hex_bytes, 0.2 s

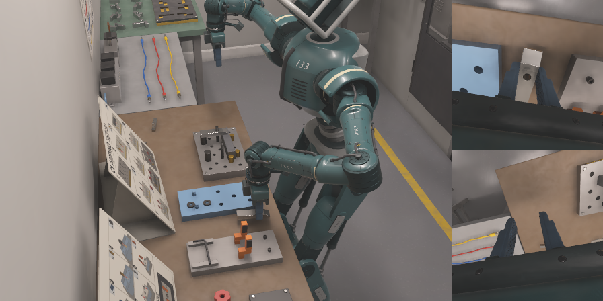R -60 881 1808, 0 100 0, 17 0 -99, 35. L 60 1073 1188, 0 100 0, 8 0 -100, 25. Base. Camera 1108, -2 58 81, 100 3 0

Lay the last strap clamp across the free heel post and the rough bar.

800800800800800800AD87A66B36B48057FA7EEDFC800800800
